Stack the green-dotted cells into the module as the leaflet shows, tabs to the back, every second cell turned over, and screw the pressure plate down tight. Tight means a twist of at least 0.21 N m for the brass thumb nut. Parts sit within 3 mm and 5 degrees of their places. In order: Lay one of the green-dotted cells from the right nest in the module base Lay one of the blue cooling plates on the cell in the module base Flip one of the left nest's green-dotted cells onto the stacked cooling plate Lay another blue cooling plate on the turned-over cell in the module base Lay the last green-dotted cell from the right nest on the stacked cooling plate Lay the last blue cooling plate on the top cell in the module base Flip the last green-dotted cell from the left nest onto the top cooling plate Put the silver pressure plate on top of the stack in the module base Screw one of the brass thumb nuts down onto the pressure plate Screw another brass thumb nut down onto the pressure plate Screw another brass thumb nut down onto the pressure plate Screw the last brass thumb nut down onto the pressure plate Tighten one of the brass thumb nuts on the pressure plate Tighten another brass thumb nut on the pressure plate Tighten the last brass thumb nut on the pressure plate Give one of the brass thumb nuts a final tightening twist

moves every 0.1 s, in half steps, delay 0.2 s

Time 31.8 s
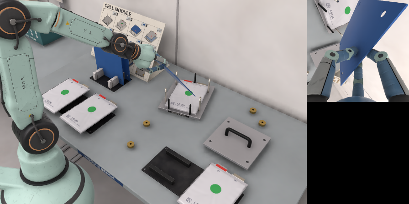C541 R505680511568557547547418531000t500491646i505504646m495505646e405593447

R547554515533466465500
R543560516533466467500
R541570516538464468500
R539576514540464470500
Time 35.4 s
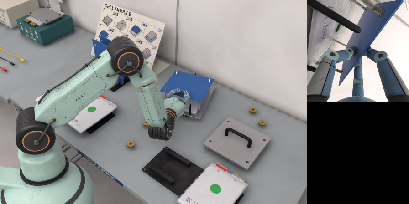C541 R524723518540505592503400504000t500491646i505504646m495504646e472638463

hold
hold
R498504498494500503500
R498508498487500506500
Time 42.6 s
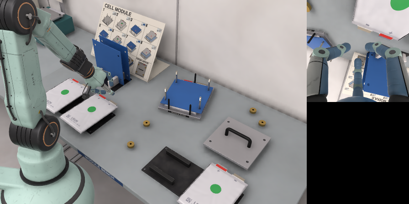C541 R439716519542585531434504575036t500474647i522513646m478513646e401593450

R381506500473446452500
R384508493474446451500
R385508487478446449500
R386508483484444448500
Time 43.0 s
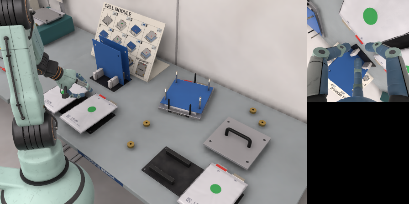C541 R413717520559574532421545541036t500474647i522513646m478513646e393597461

R392510478488446447500
R397512471490446445500
R404520466494448444500
R413530460496450444500
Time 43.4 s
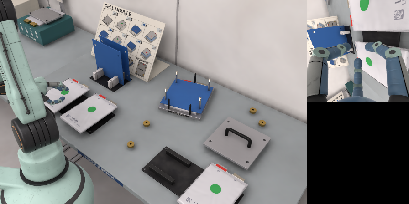C541 R388718516568553551437578503036t500474647i522513646m478513646e370605470

R426544463496456446500
R441558470497464454500
R452568491498480470500
R460572514500496486500
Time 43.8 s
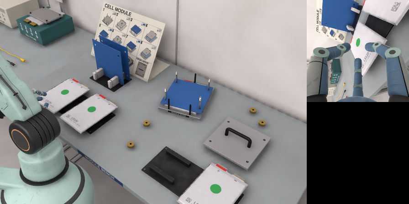C541 R370725509562527574477596484036t500474647i522513646m478513646e339625471

R471560523502504498500
R483542519500504502500
R493520509500502502500
R498506502
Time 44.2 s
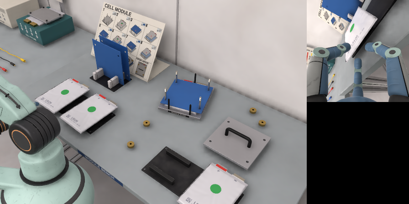C541 R362738512562520576487598484036t500474647i522513646m478513646e329640475

hold
hold
R511500508
R523500517
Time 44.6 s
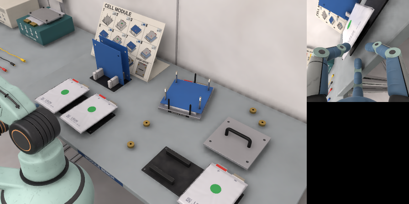C541 R361740512562521575487598484036t500474647i522513646m478513646e329641476

R530500524
R530500528
R528500528
R527500528
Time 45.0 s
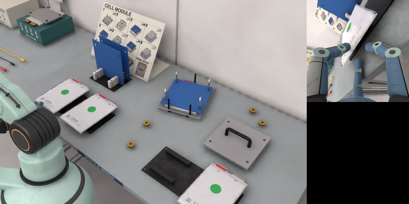C541 R367740517562521575487598484036t500474647i522513646m478513646e333641481

R524500527
R522500525
R515500520
R510500513
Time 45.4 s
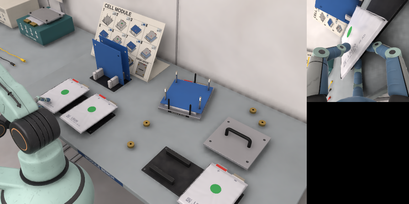C541 R373740523562521575487598484036t500474647i522513646m478513646e338641487

hold
R500500500500502500500
hold
R500500500500500500500
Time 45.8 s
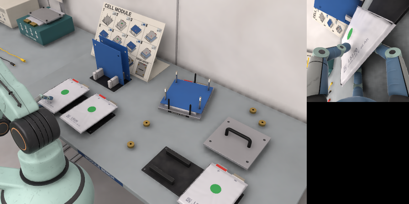C541 R374740525563521575487598484036t500474647i522513646m478513646e339641489

Rt500505500i496498500m504497500
hold
Rt500505500i496498500
Rt500505500i496498500m504498500
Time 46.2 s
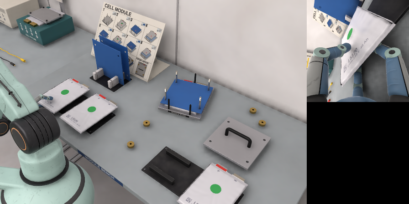C541 R374740525563521575487598484030t500478647i520512647m480511647e339641489

Rt500505500i496498500m504498500
Rt500505500i496498500m504498500
Rt500499500i496497500m504498500
Rt500499499i496497500m504498500
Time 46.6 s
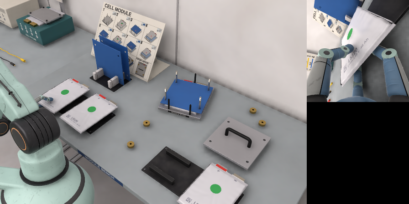C541 R374740525563521575487598484021t500482647i516509647m484509647e339641489

Ri496497500m504498500
Ri495498500m504497500
Ri495498500m504497500
Ri495497500m505497500
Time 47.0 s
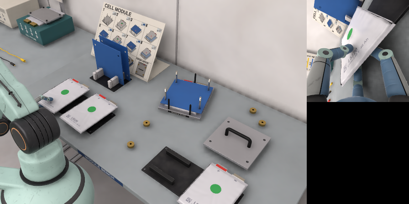C541 R374740525563521575487598484016t500480647i512507647m488507647e339641489

Ri495496499m505497499
Ri494496499m506497499
Rt500504498i494496496m506496496
R500496500t500513494i483489488m516490488
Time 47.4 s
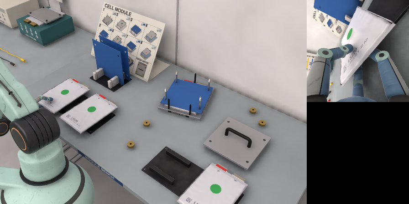C541 R374740525563521575487598484010t500480646i508505648m492506647e339641489

R500488500t500521489i474484478m525484479
R500478500t500523488i472482475m528483476
R500460502t500522488
R502444502
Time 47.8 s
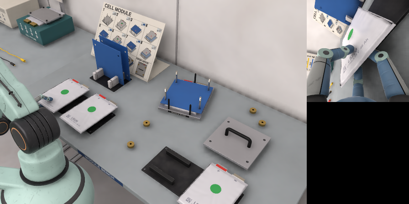C541 R374739525563521575487598484005t500483645i505505646m494505646e340640488

R502428502498500502500i473483476
R504418501497500505500
R506410501489500510500
R509402503482500515500t500524486
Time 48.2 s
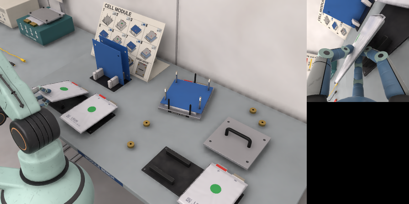C541 R375723526562524574484597482005t500482647i505504646m495504645e350622481

R517396504475502520500m526483477
R523398507467502525500
R531406507464500530500
R536412509462500532500
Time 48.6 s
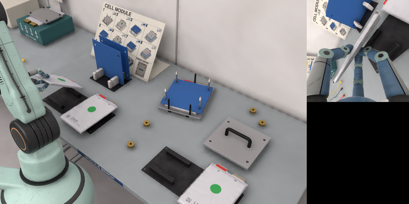C541 R378703526557549566468587462005t500482647i505504646m495504645e381598461

R540426510462500532500
R542436512462500532500
R546444511460498530500
R548450513460498530500
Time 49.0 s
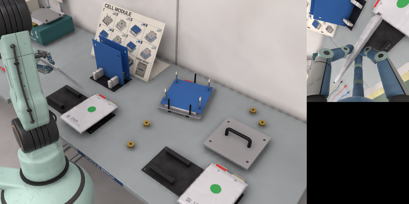C541 R386688528539580546448560439005t500482646i505504646m495505645e404592439

R553454514460500532500
R555460514462500532500
R552468512464498530500t500522487
R548474511468498527500
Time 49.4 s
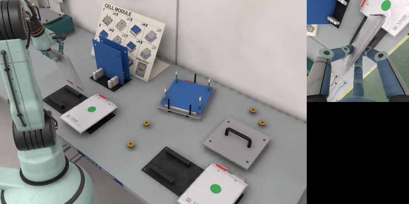C541 R397679530516597519437525426004t500483646i505504646m495504645e401591437

R533480507477500520500
R519488503487500510500
R508492501
R504496499498500500500
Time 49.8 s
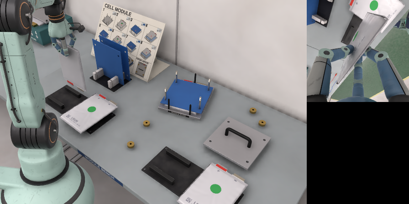C541 R405675531500600501436500424004t500483646i505504646m495504645e400593446

hold
hold
hold
hold
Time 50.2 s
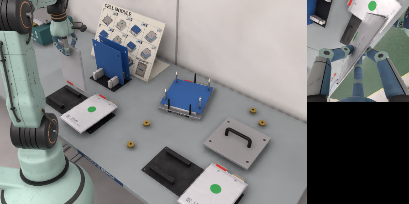C541 R405676531500600499436499424004t500483646i505504646m495504645e400593447

R498496498
hold
hold
hold
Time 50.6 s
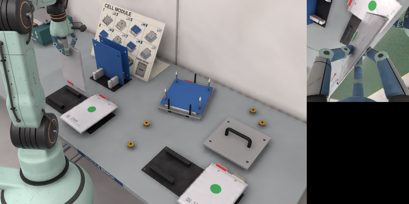C541 R405676531500600500436500423004t500483646i505504646m495504645e400593447

R515494494500518500500
R530494487500538500500
R544492483500554498500
R552492480500564498500
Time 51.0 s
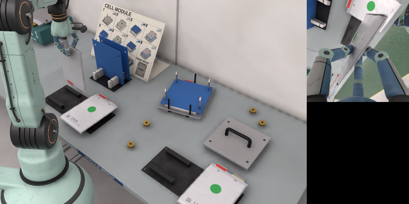C541 R408675530500600500425499433004t500483646i505504646m495504645e400593446

R556492480500570498500
R558492479498574498500
R558492479498576498500
R559492477500574498500
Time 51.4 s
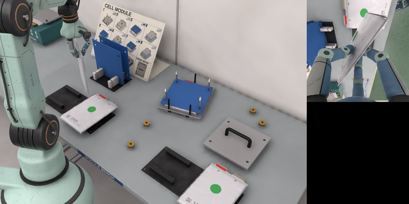C541 R419675526500600499404500473004t500483646i505504646m495504645e400592444

R559490475500576498500
R557490475498576498500
R559492477498574498500
R560492479500574498500
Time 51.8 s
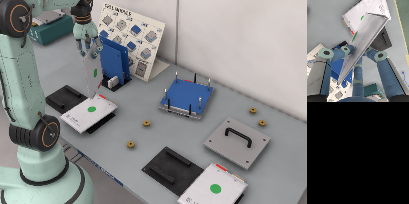C541 R433673520499600498407500538004t500483646i505504646m495504645e400592443

R562492479499576496500
R559492477499576496500
R557492477500574498500
R559492477500576498500
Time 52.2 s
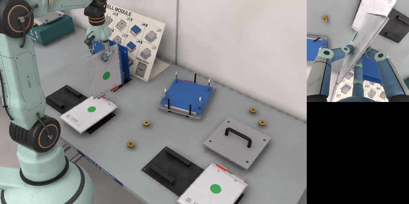C541 R445673516500600498437501578004t500483646i505504646m495504645e400592444

R561492477498576498500
R561492477498574498500
R561492477500574498500
R561492477502574498500
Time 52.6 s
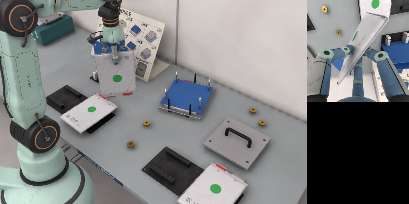C541 R460672510499600498498502600004t500483646i505504646m495504645e403593448

R559490477501574496500
R558490479501572496500
R556492481503562491500
R551492486506550485500
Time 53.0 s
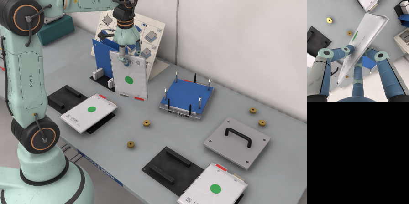C541 R474671505500600500552500586004t500483646i505504646m495504645e408594450

R540492494511532476500
R531492501513514466500
R525494504514508461500
R521498507517510463500
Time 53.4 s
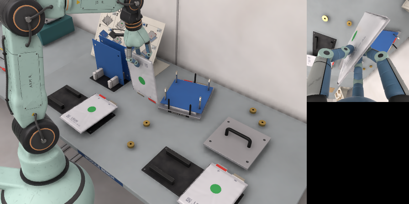C541 R484670504517598505571484568004t500483646i505504646m495504645e405593448

R517500508520518469500
R515500508524524474500
R517500508529526477500
R520504509531522477500
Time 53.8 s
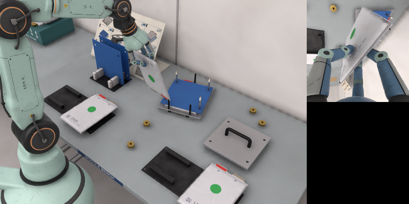C541 R489671505539591514572461557004t500483646i505504646m495504645e400592444

R524508511530510473500
R528512510530498469500
R534516511527486466500
R539522514525478462500
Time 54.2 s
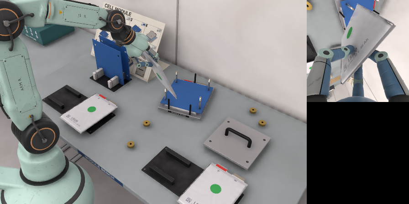C541 R496673508559576529567434535004t500483645i505504646m495505646e396592440

R543528516524476460500
R547530515527474462500
R549534515527472464500
R547538515527470466500
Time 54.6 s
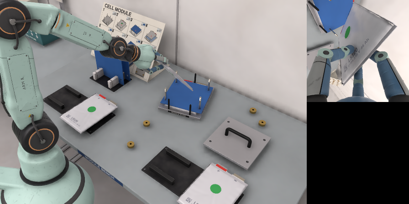C541 R506679512569551552541414530004t500483645i505504646m495505646e404593446

R545542516529468467500
R545548517532466471500
R545554516532466473500
R540558512533466475500
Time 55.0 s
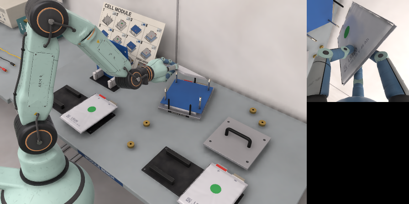C541 R516688517562523575515403517004t500482645i505504646m495504645e431601457

R533558507531468477500
R525554506528474482500
R517538504522482487500
R509522503515490492500
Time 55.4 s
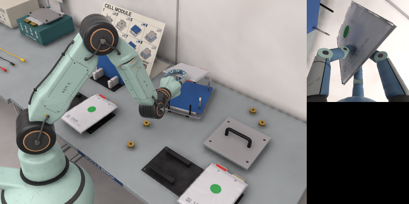C541 R524700519545498589500400498005t500482645i505504646m495504645e460622462

R502508502507496495500
R500500500
R500496500504500497500
R500498500506500497500
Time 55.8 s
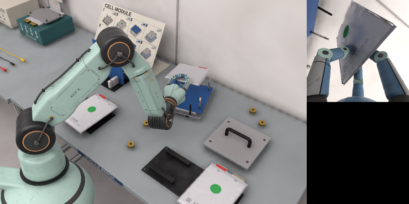C541 R525703520540492591497400493005t500482645i505504646m495504645e465628462

hold
hold
hold
hold
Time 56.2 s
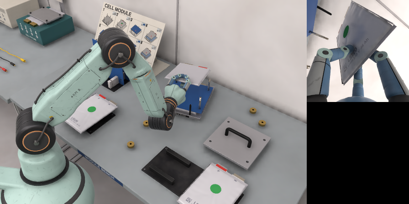C541 R525703520540491591496400492005t500482645i505504646m495504645e466629462

R498494500
hold
hold
hold
R500506498502500500500
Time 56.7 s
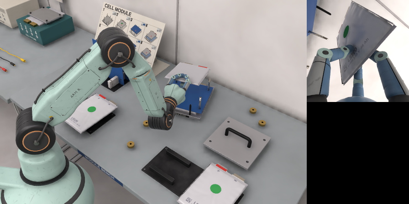C541 R525703520540491591496400492005t500482645i505504646m495504645e466629462

R497514496500500500500
R497518496498502502500
R500520498
R500522500
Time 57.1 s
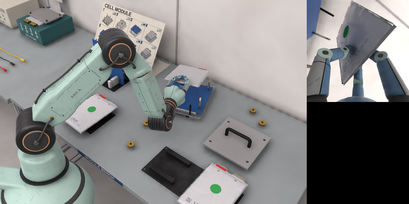C541 R525706519541493591498400494005t500482645i505504646m495504645e466630462

R500524500502500500500
R500528500
R500532498
R500536498502500498500
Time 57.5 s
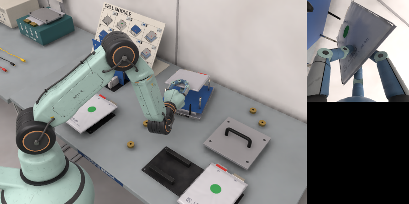C541 R525712519541494591498400494005t500482645i505504646m495504645e469634463

R500536500500500500500
R500532500498500500500
R500528500494500503500
R498526500487500506500
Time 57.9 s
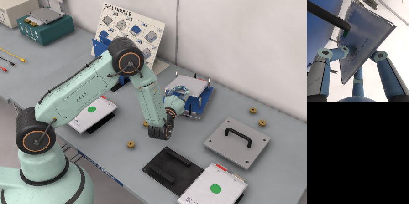C541 R525721519541496591499400497005t500482645i505504646m495504645e473640464

R498524500481500509500
R500520502475500510500
R502518502470500513500
R500516502470500513500
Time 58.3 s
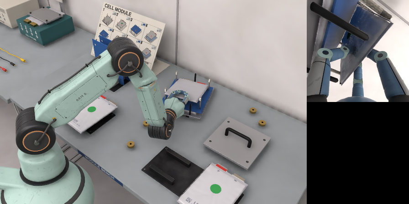C541 R525727520541512590505401511004t500481646i505502645m495502645e471637464

R500512502472500512500
R500510502479500509500t500525486
R500506502487502506500
R500502502492502503500
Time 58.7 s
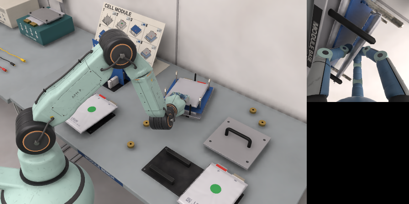C541 R525730520539533586513405530005t500479647i505501645m495501644e466630464

hold
R500500500
hold
R500500500494500503500i474486478m525487479
Rt500522489i481491485m518491486
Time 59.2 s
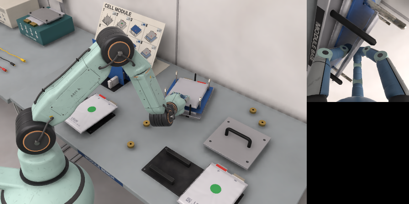C541 R525731520539535585515406532005t500479647i505502645m495501644e465629464

Rt500512496i497500497m502500497
Rt500505499i509506501m491506502
Rt500504499i510506502m490506502
Rt500504499
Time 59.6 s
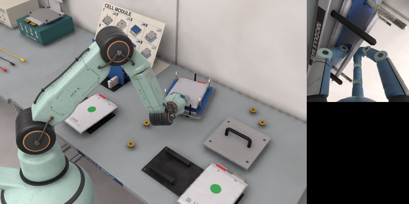C541 R525731520539537584515407534006t500479647i505502645m495502644e465629464

hold
R495500491t500506498
R491500481t500507497i501501500
R488498472
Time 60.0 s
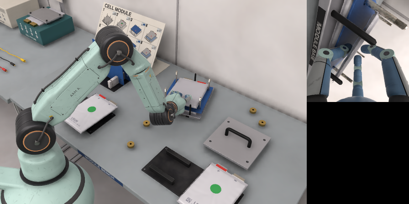C541 R525731520539538584516407534021t500479648i515508646m485508646e465628464

R484496464t500508496
R482498458
R481498456
R484498464t500506497
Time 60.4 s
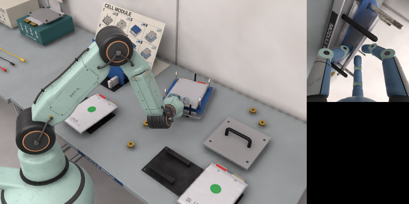C541 R522731513539538584516407534020t500481647i515509646m485508646e465627460

R488500475500498500500t500502499
R494502489t500497502
Rt500496502
hold
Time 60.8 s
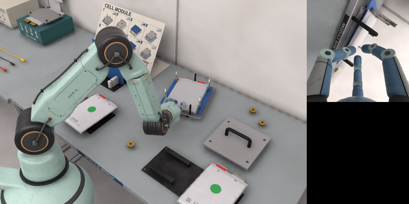C541 R519731507539538584515407534016t500487644i515509646m485508646e465626458

Rt500498501
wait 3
R502502500
hold
hold
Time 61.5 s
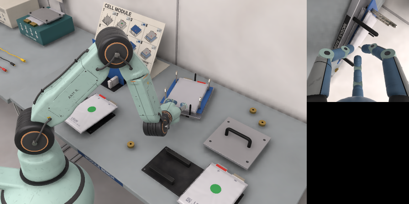C541 R519731506538538584515407534019t500482647i515509646m485508646e465626457

hold
R501504506
R504508512
R506510515
R506508515
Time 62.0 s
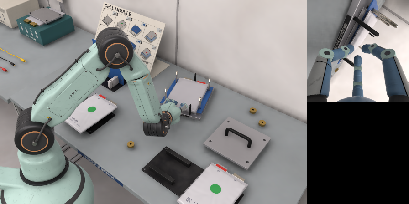C541 R520732507538538584515407534019t500482647i515509646m485508646e466627458

R506504513
R506500511
R503500510
R501500508
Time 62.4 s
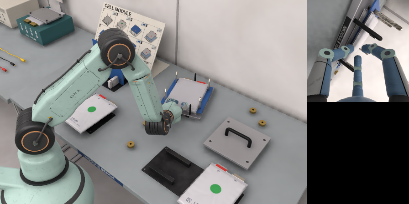C541 R521733510538538584516407534019t500482647i515509646m485508646e466628460

hold
hold
R494492489
R488482475
